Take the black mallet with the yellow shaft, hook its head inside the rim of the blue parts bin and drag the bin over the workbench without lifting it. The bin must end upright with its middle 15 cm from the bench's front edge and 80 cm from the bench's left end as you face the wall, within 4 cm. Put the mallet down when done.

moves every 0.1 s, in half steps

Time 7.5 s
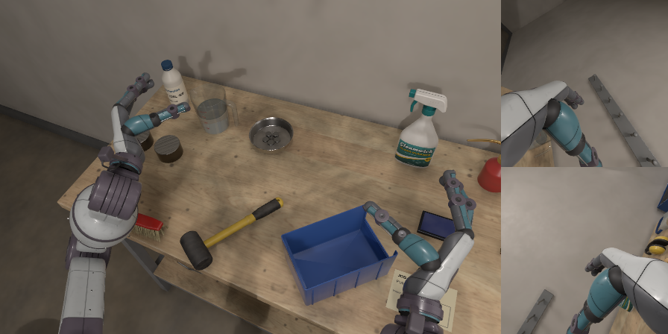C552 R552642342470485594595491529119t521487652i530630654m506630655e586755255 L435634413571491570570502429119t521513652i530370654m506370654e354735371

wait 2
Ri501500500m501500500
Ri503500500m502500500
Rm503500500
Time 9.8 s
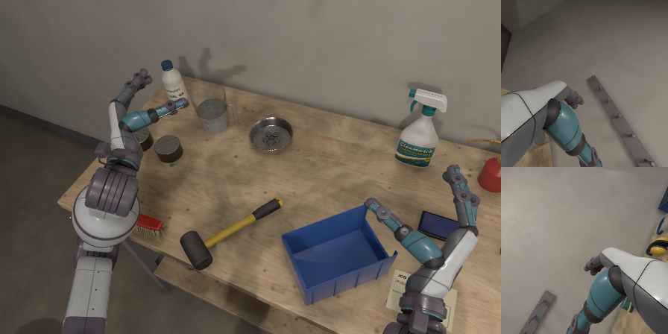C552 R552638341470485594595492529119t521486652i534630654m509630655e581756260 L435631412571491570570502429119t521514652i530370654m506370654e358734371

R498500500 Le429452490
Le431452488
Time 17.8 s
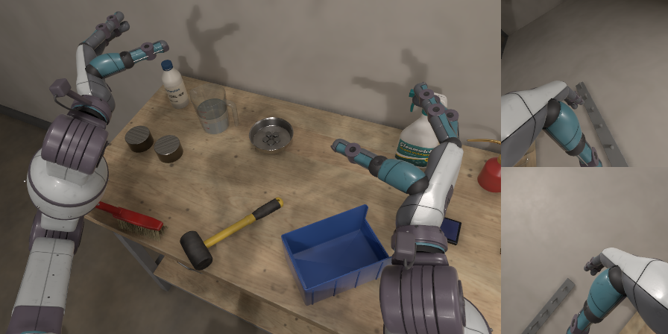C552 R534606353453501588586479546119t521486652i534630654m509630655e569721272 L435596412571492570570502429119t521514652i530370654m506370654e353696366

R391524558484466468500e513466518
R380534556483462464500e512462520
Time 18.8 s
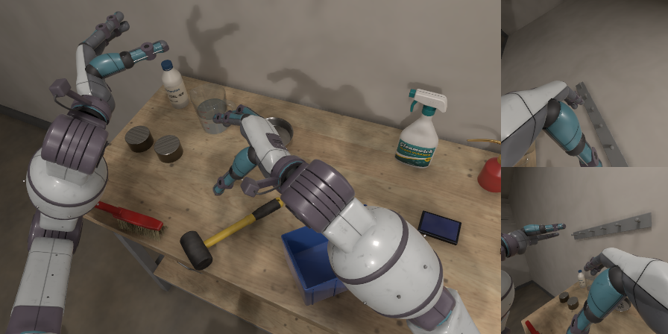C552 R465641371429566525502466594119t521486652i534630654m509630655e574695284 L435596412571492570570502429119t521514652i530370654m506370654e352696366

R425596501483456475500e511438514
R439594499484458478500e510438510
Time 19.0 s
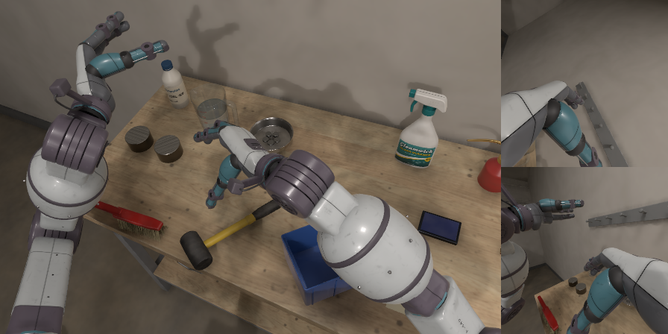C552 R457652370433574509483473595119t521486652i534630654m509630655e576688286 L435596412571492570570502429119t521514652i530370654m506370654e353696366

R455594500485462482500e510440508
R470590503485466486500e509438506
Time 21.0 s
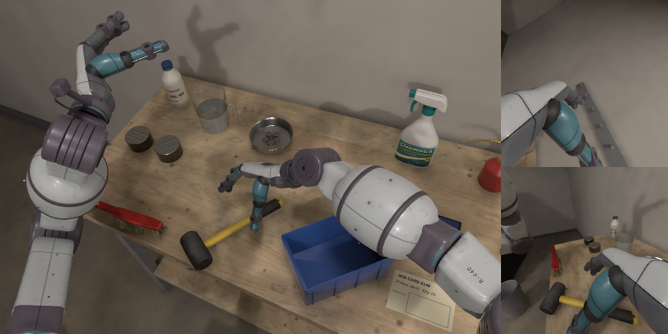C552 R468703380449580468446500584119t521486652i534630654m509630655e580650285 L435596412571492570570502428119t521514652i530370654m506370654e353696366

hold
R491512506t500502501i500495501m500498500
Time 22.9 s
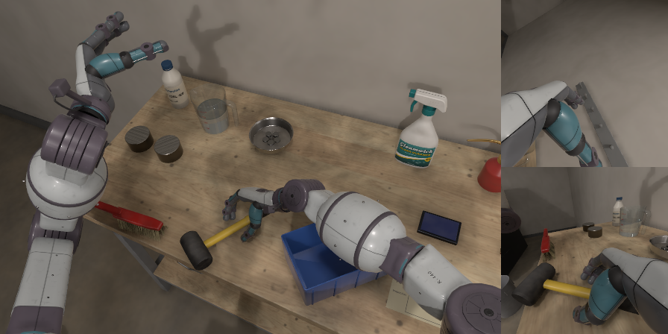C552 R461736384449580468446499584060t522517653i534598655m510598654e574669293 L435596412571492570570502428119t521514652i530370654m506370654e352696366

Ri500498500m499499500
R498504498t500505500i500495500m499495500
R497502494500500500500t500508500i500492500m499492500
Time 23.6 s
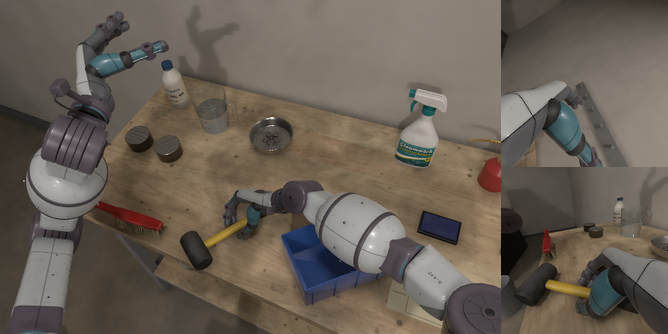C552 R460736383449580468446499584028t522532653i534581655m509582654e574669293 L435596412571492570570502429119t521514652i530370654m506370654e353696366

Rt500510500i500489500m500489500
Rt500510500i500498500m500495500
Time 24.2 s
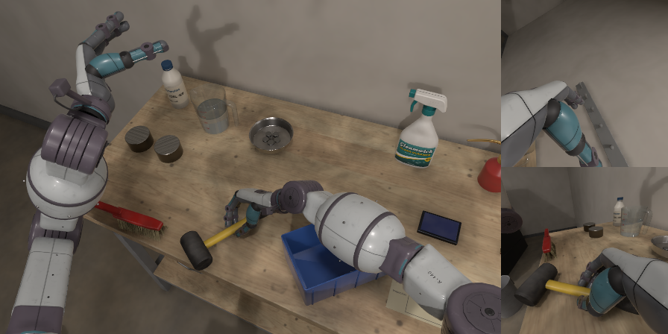C552 R460736383449580468446499584016t522539653i534576655m508575653e574669293 L435596412571492570570502429119t521514652i530370654m506370654e352696366

R500492500
R498482498t504532487i497481493m499486494
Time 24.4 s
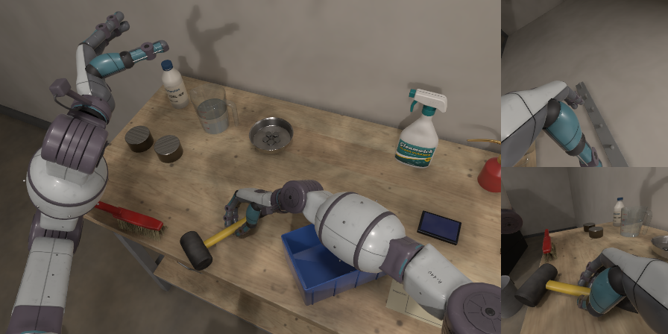C552 R459735383449580468446499584015t521540653i534576655m508574653e574669293 L435596412571492570570502428119t521514652i530370654m506370654e353696366

R495470495500500502500e502480500
R491458494498500502500t504531488m500486494
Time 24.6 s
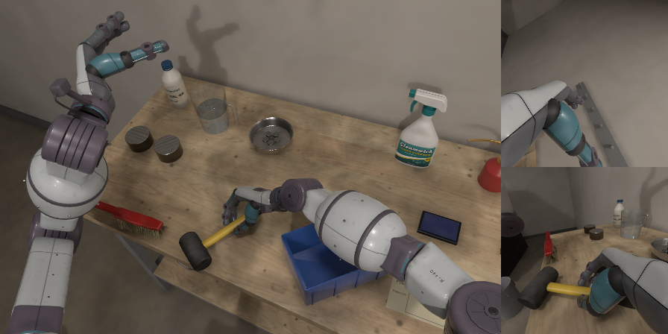C552 R459731383448579468446499584014t522540652i535576655m508574653e574667292 L435596412571492570570502428119t521514652i530370654m506370654e353696366

R484448489
R481440485500498502500
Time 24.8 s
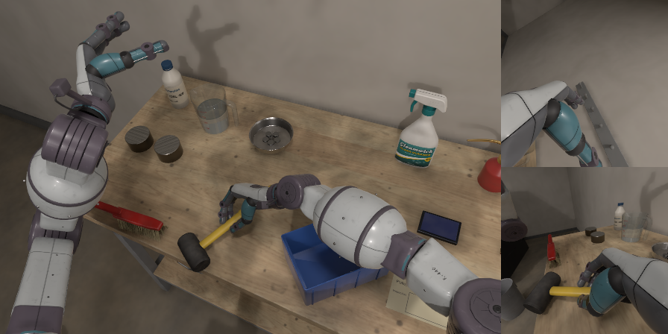C552 R457727382448579468446499584013t521540652i535574654m509573653e574663292 L435596412571492570570502428119t521514652i530370654m506370654e352696366

R483432485503498504500e505466495
R491426485503496506500e507466493
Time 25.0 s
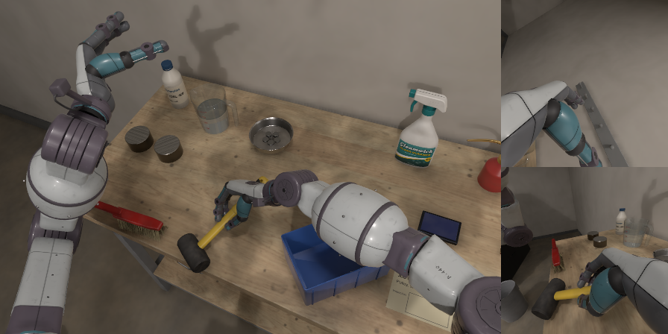C552 R455718380447579469445497584012t521541652i535572654m509573653e575659292 L435596412571492569570502428119t521514652i530370654m506370654e352696366

R504418487505494507500
R516414487510494508500
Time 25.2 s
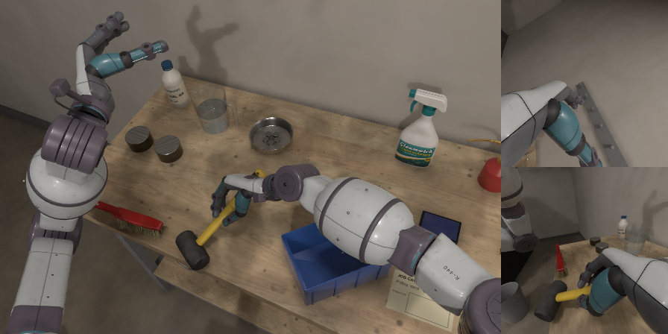C552 R456709378447579470444493582011t521541652i535572654m509573653e577656290 L435596413571492569570502428119t521514652i530370654m506370654e352696366

R534412488512494510500
R547412488512492512500e535508457
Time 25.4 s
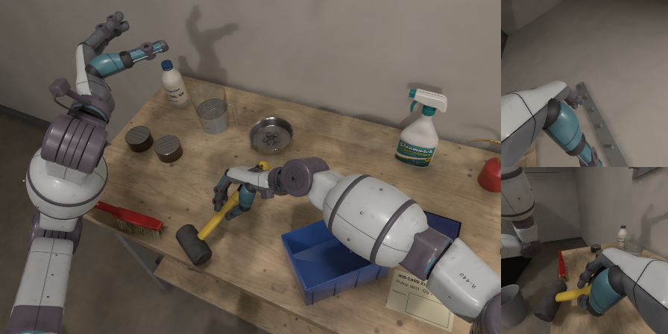C552 R458702378446579472443489581011t521541652i535572654m509573653e580656286 L435596413571492569570502428119t521514652i530370654m506370654e352696366

R559420487514492512500e535514455
R569430488514492512500e536522449
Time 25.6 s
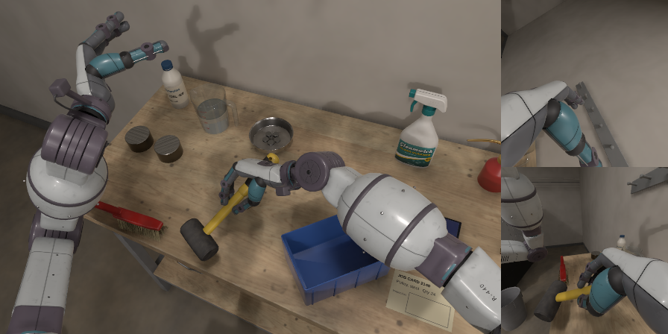C552 R466691376443579477440480578011t521541652i535572654m509573653e584656281 L435596412571492569570502428119t521514652i530370654m506370654e353696366

R579438486512492512500e535526447
R586446482512492512500e533528447
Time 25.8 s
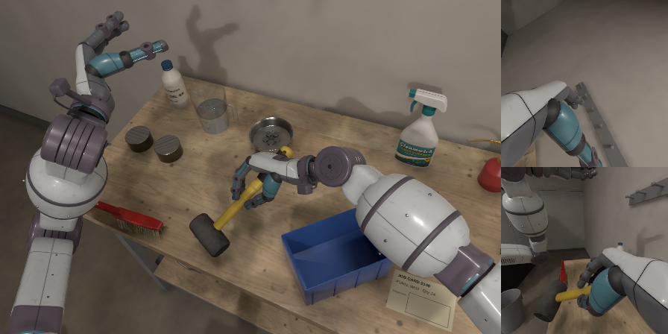C552 R475685375441578479439474575011t521541652i535572654m509573653e588658275 L435596412571492569570502428119t521514652i530370654m506370654e352696366

R588450482514492510500t505531487i496486495m499488495e530528450
R591450484514492510500e526524451
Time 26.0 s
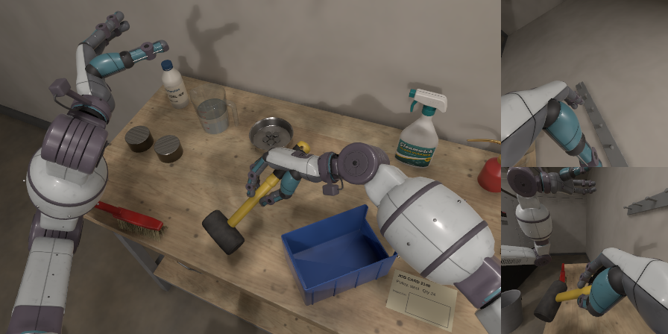C552 R485679373440578483438467571011t521541652i534572654m508573653e591661269 L435596412571492569570502428119t521514652i530370654m506370654e352696366

R590460482514492510500e524526451
R592468481516492509500e520528456
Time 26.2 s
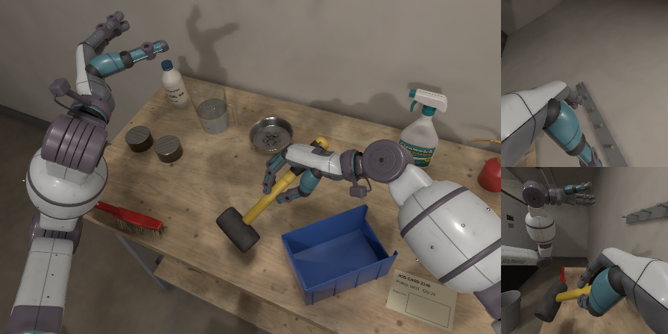C552 R495675371438577486437461567011t521541652i533572654m508573653e594663263 L435596412571492569570502428119t521514652i530370654m506370654e352696366

R598480480516490507500e520534452
R600488478518490507500e517534456
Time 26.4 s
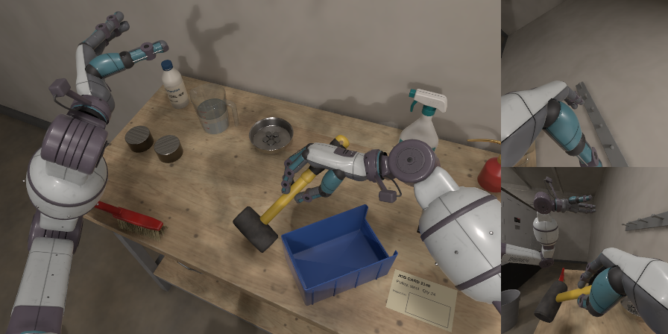C552 R502674370437577489436457563011t521541652i533572654m508573653e596666258 L435596412571492569570502428119t521514652i530370654m506370654e352696366

R602492478518492507500e511550459
R602494478518492507500e508550464
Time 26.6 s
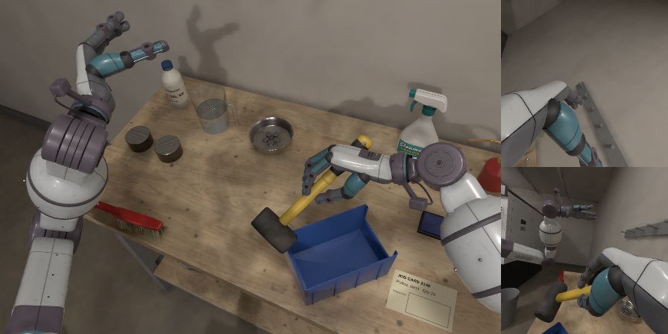C552 R516673367436576494435450557011t521541652i533572654m508573653e598671253 L435596412571492569570502428119t521514652i530370654m506370654e352696366

R602494478518490507500
R595494477517490505500e502540477
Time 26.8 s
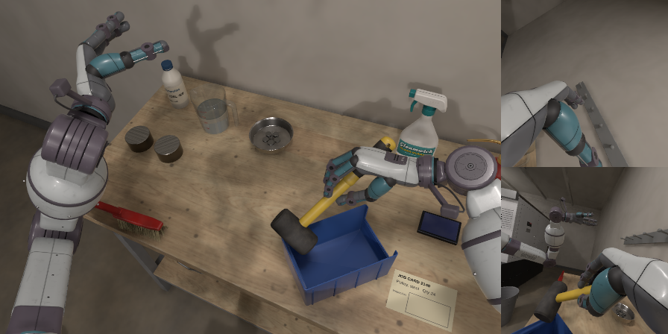C552 R527672365435576498434444550011t521541652i533572654m508573653e599675249 L435596412571492569570502428119t521514652i530370654m506370654e352696366

R586494479515492503500
R572496483513494504500
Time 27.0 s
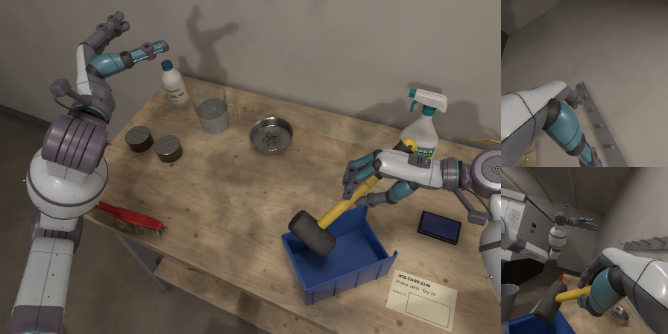C552 R536671362434575501433441545011t521541652i533572654m508573653e599678247 L435596412571492569570502428119t521514652i530370654m506370654e352696366

R552496487509496504500
R533498492505496503500
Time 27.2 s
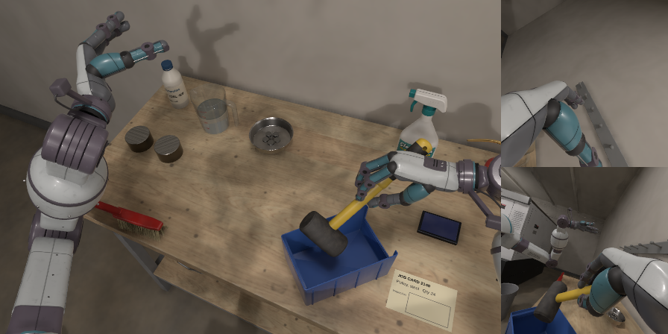C552 R541671361433574503433439542011t521541652i533572654m508573653e599680245 L435596412571492569570502428119t521514652i530370654m506370654e352696366

R516498497
hold
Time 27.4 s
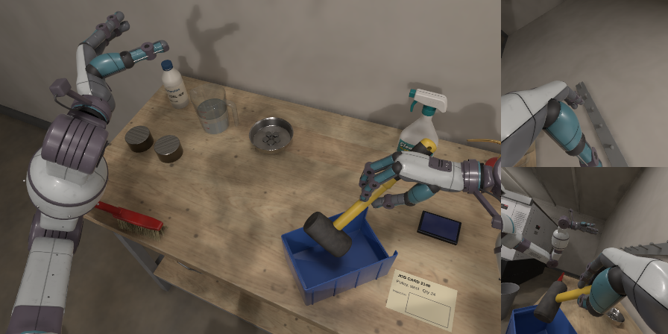C552 R543671361433575503433438541011t521541652i533572654m508573653e599680245 L435596412571492570570502428119t521514652i530370654m506370654e353696366

hold
hold
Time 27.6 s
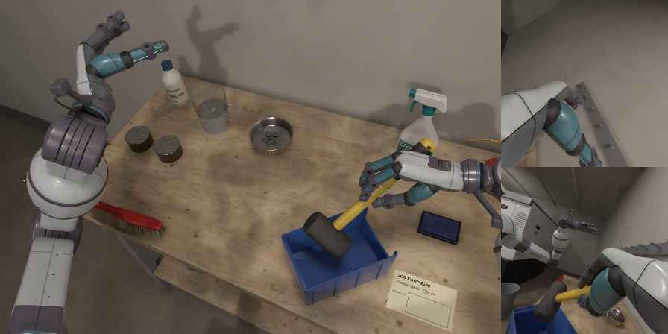C552 R542671361433575502433439541011t521541652i533572654m508573653e599680245 L435596413571492570570502428119t521514652i530370654m506370654e353696366

R500506498
R500516500498500502500
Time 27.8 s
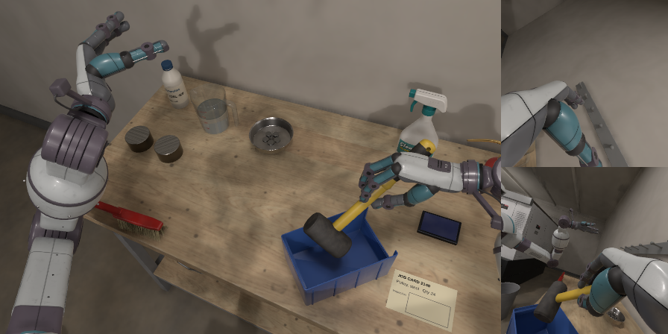C552 R542672361433575502433439541011t521541652i533572654m508573653e599680245 L435596412571492570570502428119t521514652i530370654m506370654e353696366

R500530500
R498542500e499516492
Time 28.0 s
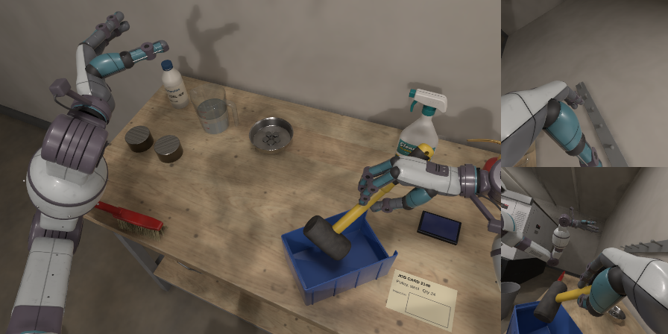C552 R542676361433574502433439542011t521541652i533572654m508573653e599682245 L435596412571492570570502428119t521514652i530370654m506370654e352696366

R498554500e498518490
R498560498e498522490
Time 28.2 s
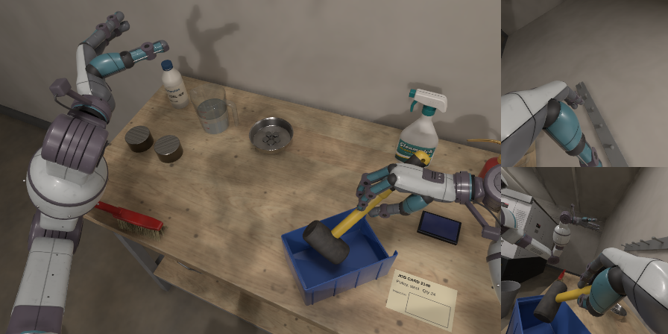C552 R542683361433574502433439542011t521541652i533572654m508573653e599684244 L435596412571492570570502428119t521514652i530370654m506370654e352696366

R498566498498500502500
R496562501
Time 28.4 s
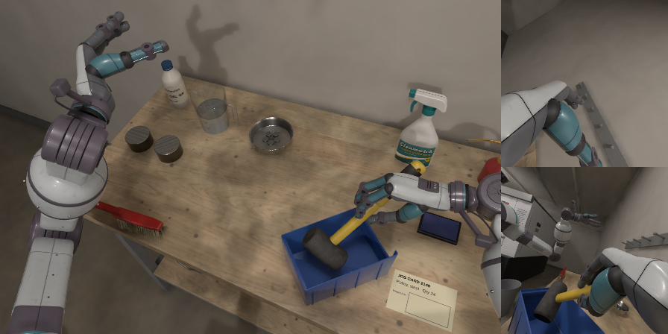C552 R541690361433574502433438542011t521541652i533572654m508573653e599687243 L435596412571492570570502428119t521514652i530370654m506370654e352696366

R492552503
R485542505498500502500
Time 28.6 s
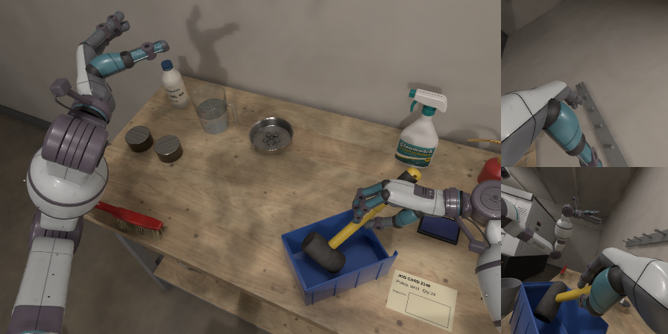C552 R541695361433574502433438542011t521541652i533572654m508573653e598690243 L435596412571492570570502428119t521514652i530370654m506370654e353696366

R475528509e495510507
R466514512
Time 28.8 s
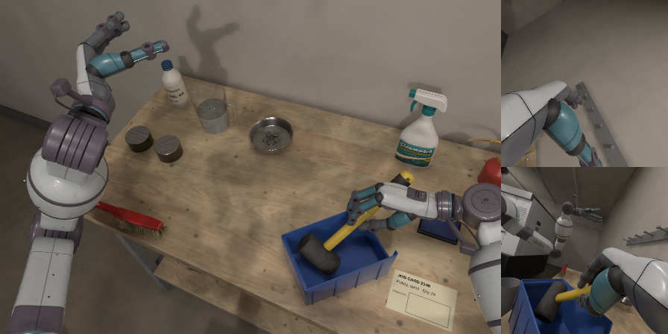C552 R537699363433574502433438542011t521541652i533572654m508573653e597691243 L435596412571492570570502429119t521514652i530370654m506370654e353696366

R456502516
R449496519498502500500
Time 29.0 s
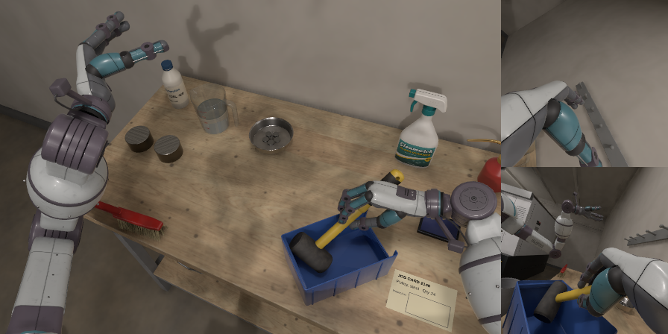C552 R534699364433574502433438542011t521541652i533572654m508573653e596692245 L435596412571492570570502429119t521514652i530370654m506370654e353696366

R443492522497502496500
R437490523499502496500e493490528
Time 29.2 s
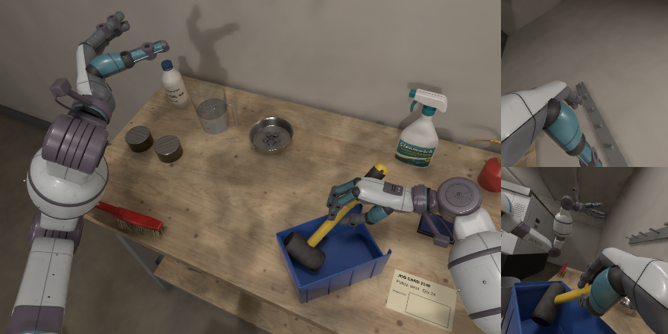C552 R526699367435576501432441543011t520541652i533572654m508574654e595692248 L435596412571492570570502429119t521514652i530370654m506370654e353696366

R429490525499502496500e493488530
R429488523499502496500e492490532
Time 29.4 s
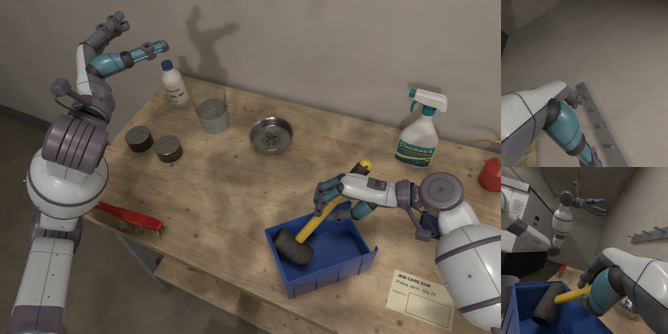C552 R518698370437577501431442543011t520541652i533572654m508574654e595690252 L435596412571492570570502429119t521514652i530370654m506370654e352696366

R435492522497502496500
R447490520499502496500
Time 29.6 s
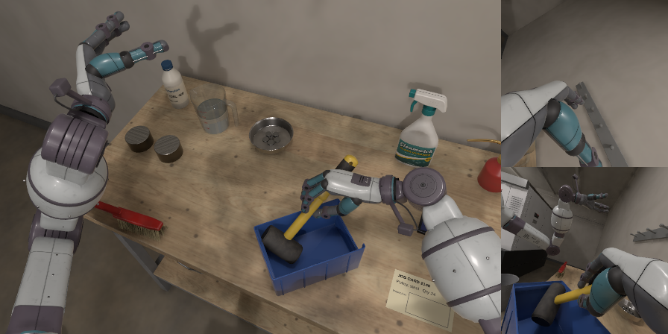C552 R511697372438579501429444544011t520541652i533572654m508574654e593690255 L435596413571492570570502429119t521514652i530370654m506370654e353696366

R462494513500502498500
R477494506
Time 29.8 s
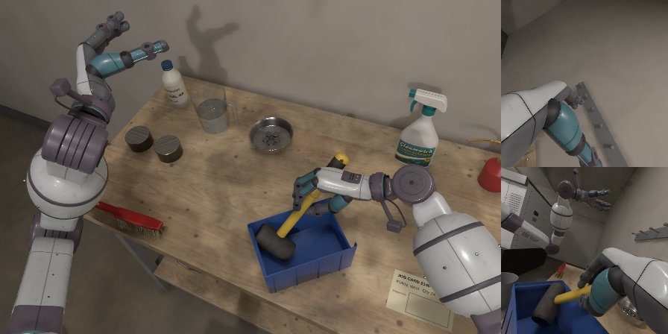C552 R508697373440580501429445544011t520541652i533572654m508574654e592689258 L435596413571492570570502429119t521514652i530370654m506370654e353696366

R490494502
Rt506530488i497485494m500486493
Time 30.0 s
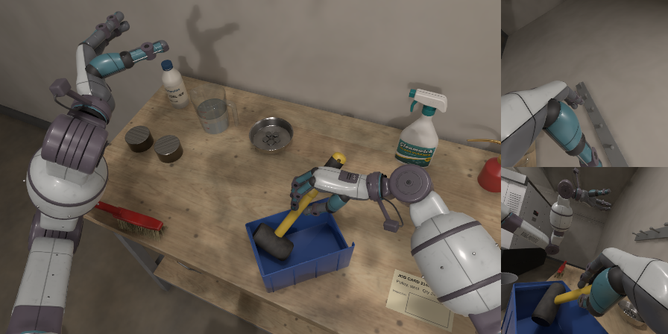C552 R507697374440580501429445544011t520541652i533572654m508574654e592689259 L435596412571492570570502429119t521514652i530370654m506370654e353696366

R500496500
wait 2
R506494497
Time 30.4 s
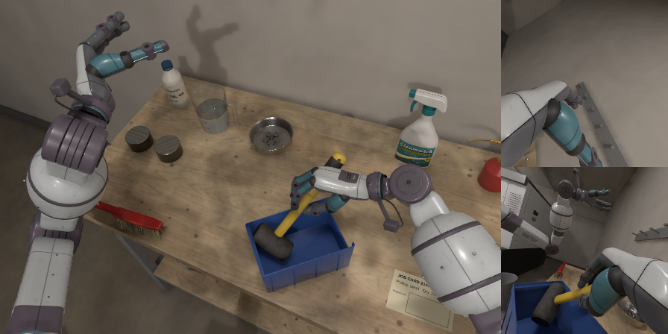C552 R507697374439580502429445544011t521541652i533572654m509574654e592689259 L435596412571492570570502429119t521514652i530370654m506370654e353696366

R513492496
R523486494
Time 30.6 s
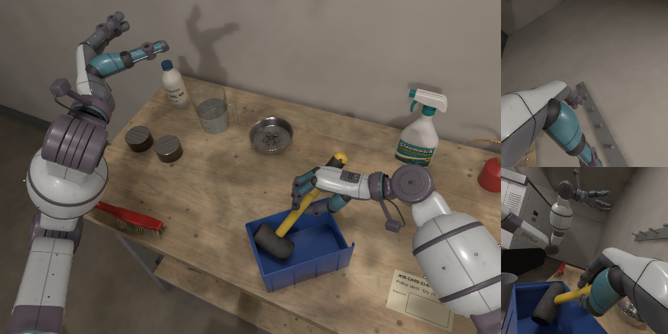C552 R508696373439580502429445544011t521541652i533572654m509574654e592689258 L435596413571492570570502428119t521514652i530370654m506370654e353696366

R529476491e510482486
R531460490498502502500
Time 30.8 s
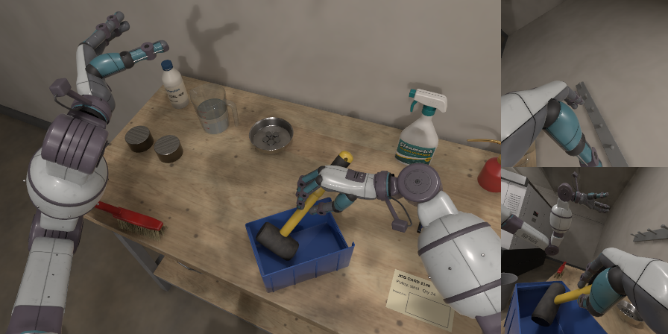C552 R511694372439579502429445544011t521541652i533572654m509574654e593687257 L435596413571492570570502428119t521514652i530370654m506370654e352696366

R527444491496502503500
R517428493496502501500
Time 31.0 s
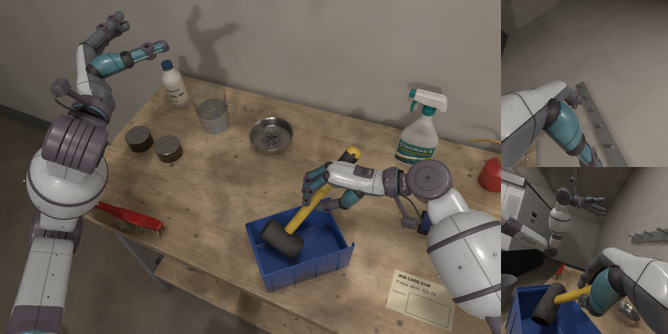C552 R514688372439579502430445545011t521541652i533572654m509574654e595685256 L435596412571492570570502428119t521514652i530370654m506370654e352696366

R510416498494504501500e509456504
R502422510492508501500
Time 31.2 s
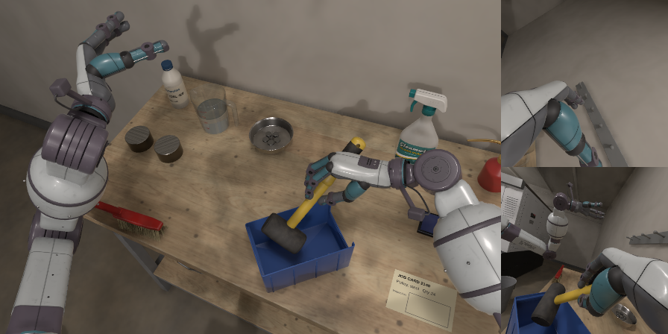C552 R515680371439580501430446547011t521541652i533572654m509574654e595680256 L435596412571492570570502428119t521514652i530370654m506370654e353696366

R498436521488512502500
R492460536484516503500
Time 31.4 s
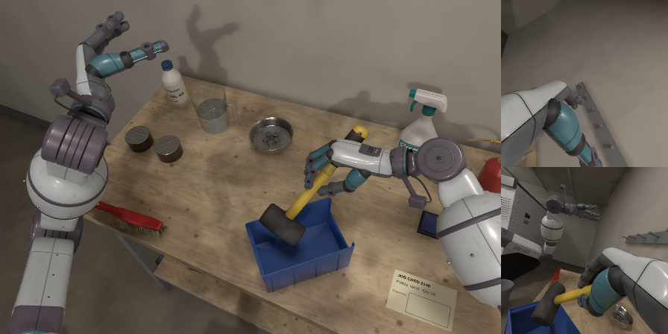C552 R515672374440580501432448552011t521541652i533572654m509574654e595676258 L435596412571492570570502429119t521514652i530370654m506370654e353696366

R488484547480520504500
R484500556478524504500e491470528
